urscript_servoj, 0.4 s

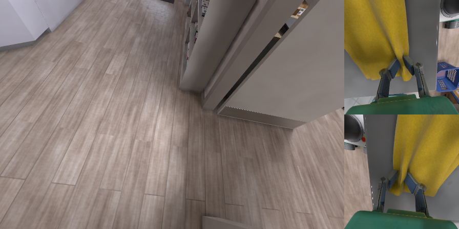R joints 121 -1 40 112 -72 -36 -2, 404 -57 337, 6 0 -100, 100 4 6, 19. L joints 129 3 25 122 -73 -23 -3, 395 160 336, 5 0 -100, -100 -4 -5, 9. Torso joints 330. Base. Camera -3029 -1568 853, 7 53 -85, 97 17 19
servoj([2.1150, -0.0174, 0.6896, 1.9466, -1.2538, -0.6215, -0.0389]) # right
rq_move(212) # right
servoj([2.2495, 0.0524, 0.4328, 2.1287, -1.2734, -0.3978, -0.0550]) # left
rq_move(235) # left
set_torso([0.330])
set_base([0.000, 0.000, 0.0000])

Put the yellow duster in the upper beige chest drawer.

servoj([2.1638, -0.0251, 0.6892, 1.9742, -1.2685, -0.6090, -0.0057]) # right
rq_move(241) # right
servoj([2.3036, 0.0335, 0.4222, 2.1588, -1.2949, -0.3742, -0.0163]) # left
rq_move(246) # left
